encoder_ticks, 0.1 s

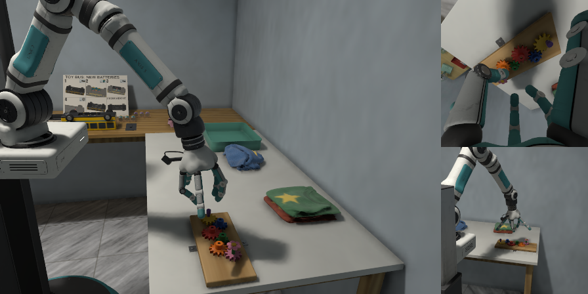R joints 20 25 110 1 30 -31, 591 -189 157, 24 -8 -97, 96 17 23, 44, tips 0 -30 147, 113 -37 129, 18 24 146, -18 25 147, -111 -36 131. Torso joints 652. Camera 536 -949 589, 11 93 -35, 99 -10 4
2275,2337,3300,2065,2386,1701,44,0,-30,147,113,-37,129,18,24,146,-18,25,147,-111,-36,131,652

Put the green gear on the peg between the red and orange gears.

2273,2248,3423,2058,2286,1707,45,0,-29,147,114,-37,129,18,25,147,-18,25,147,-114,-37,128,652
